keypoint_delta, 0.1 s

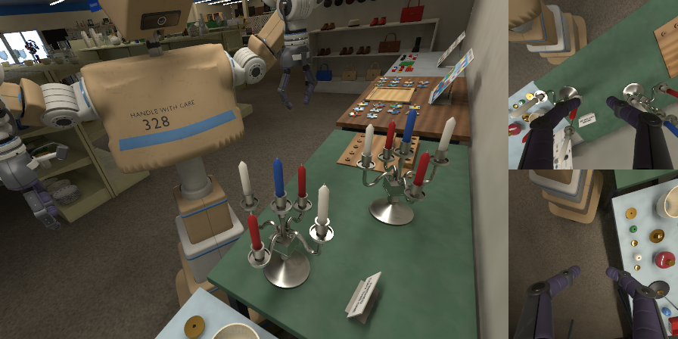R -469 307 389, 0 100 0, 62 0 -78, 38, tips 0 -28 146, 0 27 147. L 99 224 703, 0 100 -1, 90 0 43, 39, tips 0 28 145, 0 -27 146. Base. Camera 637, -6 53 85, 99 12 0

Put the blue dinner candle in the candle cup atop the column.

done
